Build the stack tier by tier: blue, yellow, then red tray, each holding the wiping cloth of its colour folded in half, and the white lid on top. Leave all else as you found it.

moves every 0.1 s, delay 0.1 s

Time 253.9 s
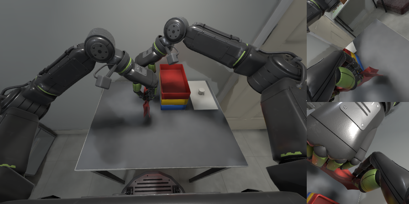C550 R491581351500599514400500497000t516535623i521548625m504545624r488547622l472549610e579547311 L493581323500600507400500498000t516461622i520447624m504454625r487453622l472451609e406566300

R500497520502500500500 L500498521
R500497519 L500498520
R501499519 L500498520
R501499520501500500500 L500499521
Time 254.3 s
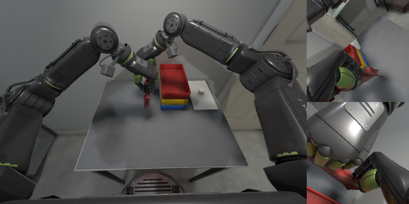C550 R491580359499599516400500497000t516535623i521548625m504545624r488547622l472549610e574547313 L493580332500600507400500498000t516461622i520447624m504454625r487453622l472451609e410565302

R501499520 L500499521
R501498519 L500499521500499500500
R501499518501500500500 L501498519
R500499517 L501498517
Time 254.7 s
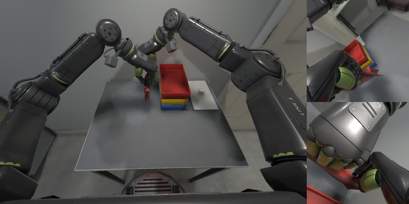C551 R492580369499599516400500497000t516535623i521548625m504545624r488547622l472549610e568547314 L493580342500600507400500497000t516461622i520447624m504454625r487453622l472451609e413564304

R500499513 L501499513
R500499508501500500500 L501499508
R500499503 L500499503
hold
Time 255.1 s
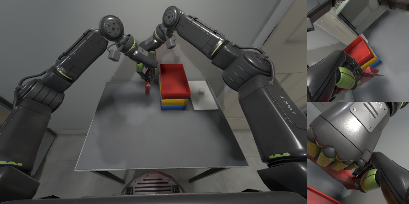C551 R491581375499599517400500496000t516535623i521548625m504545624r488547622l472549610e563547315 L494580348500600507400500497000t516461622i520447624m504454625r487453622l472451609e417563306

L500499499
hold
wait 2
R501498499
hold
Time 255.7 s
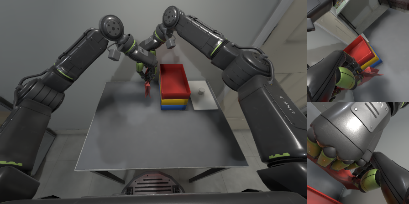C551 R491581375499598518400500496000t516535623i521548625m504545624r488547622l472549610e563547315 L494580349500600507400500497000t516461622i520447624m504454625r487453622l472451609e417563306

hold
R501499498
hold
hold
R502499499 L503499499
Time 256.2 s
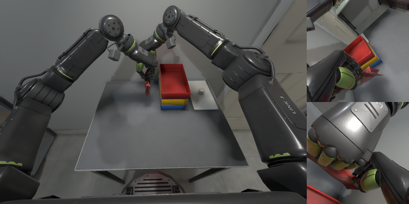C551 R492580375499598518400500496000t516535623i521548625m504545624r488547622l472549610e563547315 L494580349500600507400500497000t516461622i520447624m504454625r487453622l472451609e417563306

R505499499500500501500 L505499499500500501500
R508499499500500502500 L509500499500500502500
R511499499500501502500e510499499 L512500500500500502500
R512499499500500502500 L514500500500500502500
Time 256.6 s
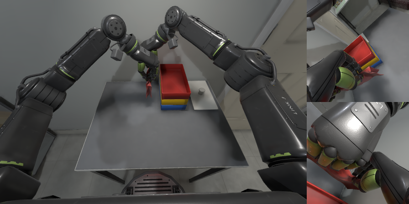C551 R494580375498598518400498497000t516535623i521548625m504545624r488547622l472549610e565548315 L496580349499600507400499497000t516461622i520447624m504454625r487453622l472451609e419563306

R514499499500500502500 L514500499500500503500
R514501499500500503500 L514500499
R514501500500500503500 L514500499501501502500
R513500500500500503500 L513500499501500503500
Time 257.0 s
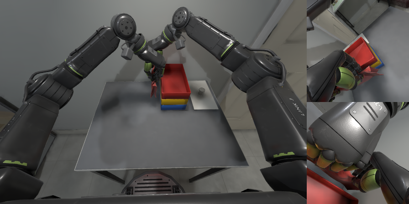C551 R499580376495598518400495497000t516535623i521548625m504545624r488547622l472549610e571548314 L501581349495600507400495497000t516461622i520447624m504454625r487453622l472451609e424561308

R513499499500500503500 L513500498500500503500
R514500499500500503500 L514500499500500503500
R514500499500500504500 L515500499500500503500
R514500499500500504500 L515500499500500503500
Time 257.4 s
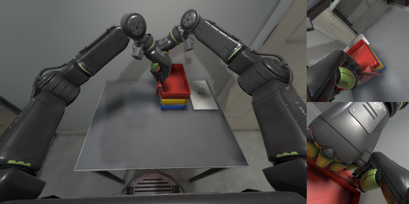C551 R504581376490598518401490497000t516535623i521548625m504545624r488547622l472549610e576551312 L507581349491599507400491497000t516461622i520447624m504454625r487453622l472451609e430559310

R514500499500500504500 L515500499500500504500
R514500499500500504500 L514500499500500504500
R514501499499500504500 L514501498501500503500
R514501499500500504500 L513501499501500503500
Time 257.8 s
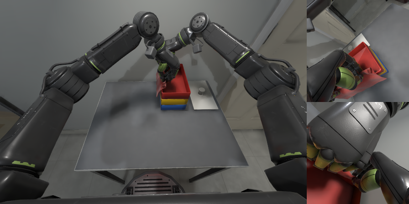C551 R510581376484597518401484497000t516535623i521548625m504545624r488547622l472549610e581554310 L513582349485599506401485497000t516461622i520447624m504454625r487453622l472451609e437557311

R514501499500500504500 L512501500500500503500
R514504499500500504500 L512503499500500503500e515493501
R513505500500500504500e509505496 L512505499500500503500
R511506499500500504500 L511505500500500503500
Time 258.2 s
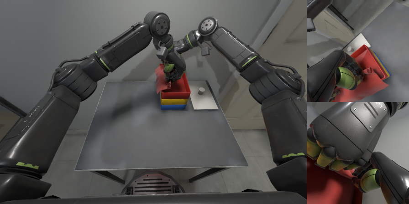C551 R517582376478596517403478497000t516535623i521548625m504545624r488547622l472549610e586557308 L519583349480598507402481497000t516461622i520447624m504454625r487453622l472451609e444554312

R511505499500500504500 L511506499500500503500e515493500
R510506499500500503500 L511507499500500503500e513492499
R509507500500500503500 L510507500501500502500e511494499
R508508500 L508508499e510497500
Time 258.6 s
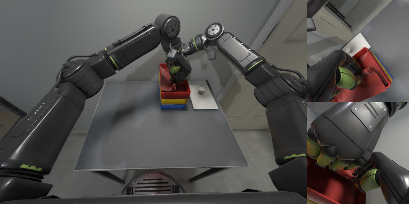C551 R521585376472595517404472497000t516535623i521548625m504545624r488547622l472549610e590559306 L524586350476597506403476497000t516461622i520447624m504454625r487453622l472451609e450551312

R508507499500500502500e502508498 L506507499500500501500e508497499
R506505499 L505506499e507497500
R504506499499500501500e500505500 L503504498e504498499
Re499500500
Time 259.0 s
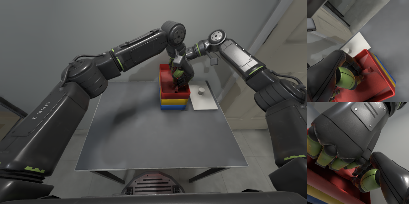C551 R525590376469594517405470497000t516535623i521548625m504545624r488547622l472549610e591563305 L527590350474596506404474498000t516461622i520447624m504454625r487453622l472451609e453550312

hold
hold
L499499499
hold
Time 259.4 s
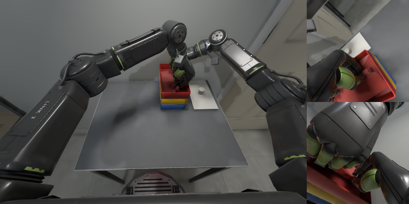C551 R525589377469594517405469497000t516535623i521548625m504545624r488547622l472549610e591562305 L528590350474596506403474498000t516461622i520447624m504454625r487453622l472451609e453549312

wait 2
R498498498 L498499498
hold
R499499499
hold
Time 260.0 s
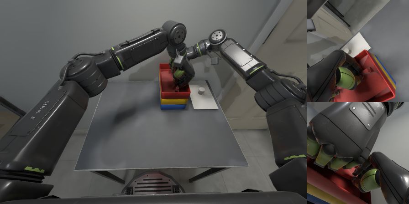C551 R525589377469594517405469497000t516535623i521548625m504545624r488547622l472549610e591562305 L527590350474596506403474498000t516461622i520447624m504454625r487453622l472451609e453549312

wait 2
R499500499500500499500 L499500499500500499500
R500501498500500497500e498500501 L499500499500500497500e494499501
R501502498501500495500e499497501 L498501500500500494500e489500501
R500502499501500493500 L498502500500500492500e486503501
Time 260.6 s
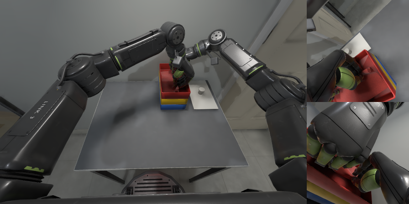C551 R525590377471594517404471497000t516535623i521548625m504545624r488547622l472549610e591562305 L527590350477597506403477497000t516461622i520447624m504454625r487453622l472451609e452549312

R500502499500500494500 L498503499500499493500
R500502498500500496500 L499501499500499495500
R500501498 L499500499500500497500
R500499498500500499500
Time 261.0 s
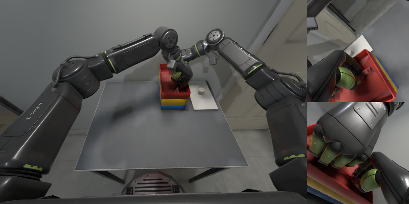C551 R526592376478596517402479497000t516535623i521548625m504545624r488547622l472549610e591561305 L528592350486599506401486497000t516461622i520447624m504454625r487453622l472451609e447552312

hold
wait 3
R499499499i499491496m501498499r500501500 Lm500503498r500499500l500499500
Rt500507498i500499499m500505500r499507500l499505500 Lt500497499i500499500m500496499r500494500l499494501
Rt499499500i500511501m500514501r499516502l499512501 Lt499505501i501493501m500491499r499484502l499489501
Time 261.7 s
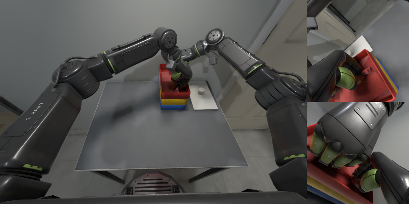C551 R526592376479596517402479497000t516535623i521548625m504545625r488547622l472549610e591560305 L528592350486599506401486497000t516461622i520447624m504454625r487453622l472451609e446552312

Rt499494501i500515501m500516501r500512500l500519501 Lt499509503i501491502m500486501r500488500l500487500
Rt499492502i499515501m500511500r501507499l501513500 Lt499510503i501491502m500488501
Rt500495501i500508500m500508500r501505499 Lt499506502i500496501m500490501r501495499l501495499
Rl501501499 Lt500502500m500494500l501496500
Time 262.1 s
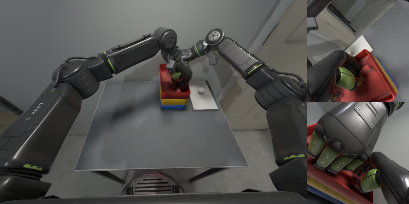C551 R526592376479596517402479497015t515531624i521562626m504560625r487560622l472566611e591561306 L528592350486599506401486497013t515468624i521438626m504442625r487440622l472438610e446552312

Rr500504500 Lm500495501l500497500
Lm500496501
hold
Lm500496500
hold
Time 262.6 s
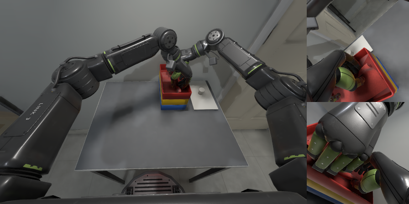C551 R526592376479596517402479497020t515530624i521564626m504565625r488565621l473567610e591561306 L528592350486599506401486497018t515470624i521437626m504437625r488436622l472434609e446552312

hold
Lm500497501
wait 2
R499496499 L500497498
R500493500500500499500 L501494498m500498501
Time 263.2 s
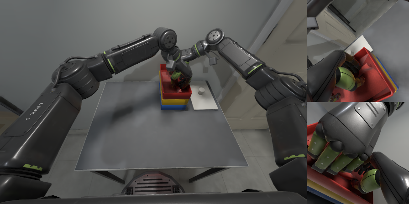C551 R527592376479596517402479497020t515530624i521564626m504565625r488565621l473567610e591561306 L528592350486599506401486497019t515470624i521437626m504436625r488436622l472434609e446552312

R500489500500500498500 L501490498501500499500
R500486499501501497500 L501487499
R499484499501501497500 L499485499500500499500m500501500
R499482499500500497500 L499484498500501499500
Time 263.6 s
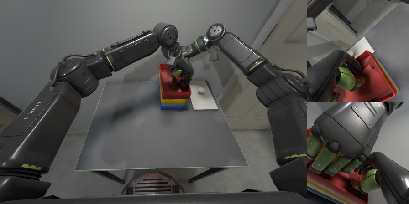C551 R527587377482597518402482498020t515530624i521564626m504565625r488565621l473567610e590558306 L528588350487599507401487497019t515470624i521437626m504434626r488436622l472434609e446550312

R498482499500499497500 L497484499500500498500m500502499
R498483499500500497500 L496484499500500497500
R498484498500500497500 L494484498500500497500
R498485497500500496500 L494485497500500498500
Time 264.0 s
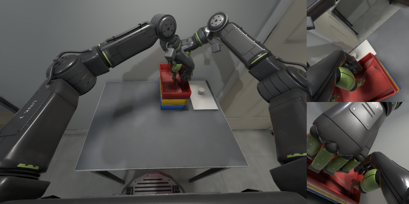C551 R527581377486597517401486497020t515530624i521564626m504565625r488565621l473567610e589554307 L527581350491599507400491497018t515470624i521437626m504436625r488436622l472434609e445548312

R498488498 L495488497500500498500
R498491498500500498500 L497492498
L498496499
hold
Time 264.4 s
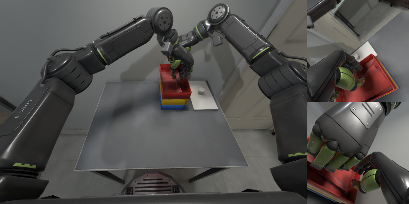C551 R527576376490598517401490497020t515530624i521564626m504565625r488565621l473567610e588550308 L526577349493600507400493497018t515470624i521437626m504436625r488436622l472434609e443547312

hold
hold
R503498498t500494500i500506500m500506500r500506500l500506500 L498498499t500496500i500507499m500504500r500506500l500505500
R509497497t500482500i500518500m500514500r500518500l500516500 L497498499501500499500
R517497496499500500500m500514500l500516500 L496499499501500497500t500496500i500506500m500504500r500506499l500506500
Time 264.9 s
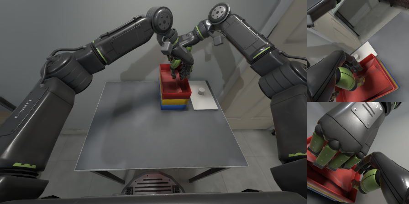C551 R528576376490598517401490497025t515527624i521567626m504568625r488568621l473570610e588550308 L526577349493600507400493497014t515468624i521440625m504438625r488439622l472437609e443547312

R522497494m500512500l500511499 L496500499500500497500t500496500i500504500m500504500r500506499l500506500
R526497493498500499500 L495501499500500497500t499496500i500504500m500504500r500506500l500506500
R527497492498499499500e513496493 L495501499500500496500t499496500i500505500m500504500l500506500e496504500
R528498492498499499500 L495501500500500496500t500496500i500504500m500505500r500504500e491505499
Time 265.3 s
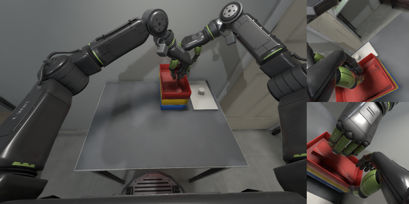C551 R538575374490598515401490497055t515512624i521582626m504582625r488583621l473584609e593550305 L524578349497600507400498497004t515463624i521446625m504443625r488446622l472444609e439548312

R528500491498500498500 L495502500500500496500t500496500i500503500m500505500e491505499
R527501490497500498500 L495504500500500496500t500495500m500505500
R526504489496500498500 L495507500500500497500t500498499i500502499m500500499
R526506489496500498500 L495508501500500497500t501492497i499505498m500501499
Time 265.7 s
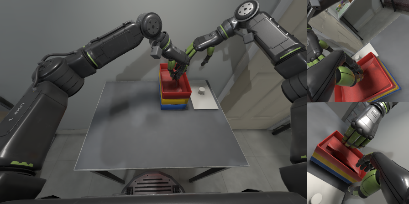C550 R550575370492599511400492497055t515512624i521582626m504582625r488583621l473584609e599548301 L523579350503600507400503497000t515460625i521448626m504449625r488449622l472447609e435550312

R525508489497500497500 L495509501500500496500t502486495i499508497m500503499
R522509490497499497500 L496509501500500496500t502483493i499510496m500505498
R517510491496499498500 L496510502500500496500t502484494m500504499
R513515492496500498500 L497511502500500497500
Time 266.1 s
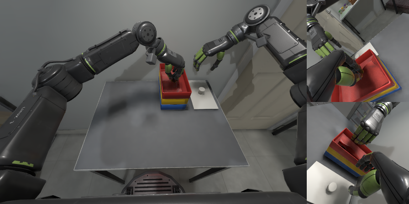C550 R561579366495600506400496497055t515512624i521582626m504582625r488583621l473584609e604550298 L522583351508599507400508497000t514456623i521449626m504450624r488449622l472447609e432555311

R510521493497500497500 L498513502500500497500
R507526495497500497500 L499512502500500497500
R504528496497500498500 L499511502501500497500
R502526497e501508499 L499509501501500497500
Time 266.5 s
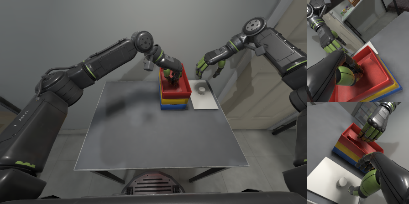C550 R565588364498600502400498497055t515512624i521582626m504582625r488583621l473584609e605554296 L521588352512599507401512497000t514456623i522449626m504450625r488449622l472447609e430560310

R501523498 L500507500
R500517498 L500503499500500499500
R499512499 L501501499500500499500
R499506499
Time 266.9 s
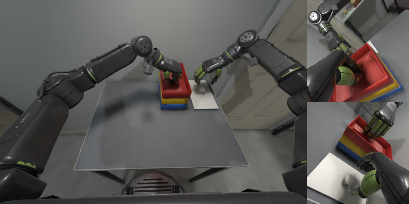C551 R566599363499600500400499497055t515512624i521582626m504582625r488583621l473584609e606557295 L522591353515599508401515497000t514456623i522449626m504450625r488449622l472447609e430562310

hold
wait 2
L499499498
L500500498
L502500498500500499500
